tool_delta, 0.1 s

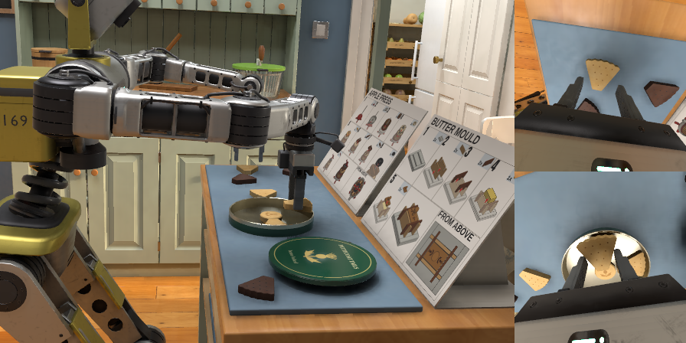R 108 407 1259, 0 100 0, 13 0 -99, 49. L -5 412 1661, 0 100 0, 100 0 2, 60. Base. Camera 471, 1 26 96, 100 -5 0

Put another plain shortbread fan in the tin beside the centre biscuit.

R500500506500500500496 B500500500
